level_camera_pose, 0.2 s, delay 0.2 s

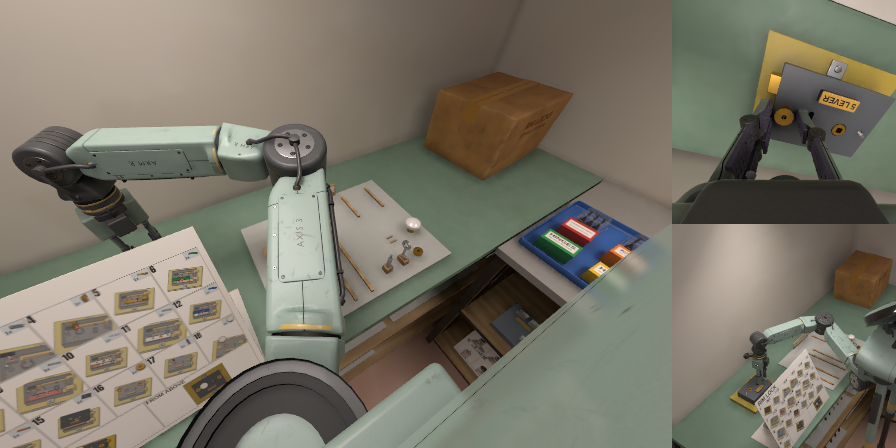R -425 451 325, 0 100 0, -68 0 -73, 32. Base. Head -30 48. Camera 533, 0 74 67, 100 0 0
R394613331500600500432500427032 B500500500 E500500

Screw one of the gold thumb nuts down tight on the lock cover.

R394613331500600500512500401032
